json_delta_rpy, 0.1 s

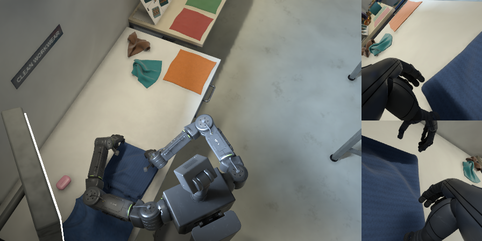R 425 87 907, -6 2 -100, 99 8 -6, 54, tips 13 6 104, 18 73 105, 4 73 105, -11 73 102, -23 74 92. L 588 210 898, -4 4 -100, -58 81 6, 55, tips 13 -6 104, 18 -73 105, 4 -73 105, -11 -73 102, -23 -75 92. Base. Camera -262 283 2641, 43 -23 -87, -43 -90 3

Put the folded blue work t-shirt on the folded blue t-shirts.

{"right": {"position": {"x": 3.2, "y": -3.4, "z": -1.3}, "rotation": {"roll": 0.0, "pitch": 0.3, "yaw": -3.3}, "grip": 0.67}, "left": {"position": {"x": 2.0, "y": -2.9, "z": -0.9}, "rotation": {"roll": 0.3, "pitch": 0.0, "yaw": 0.4}}}
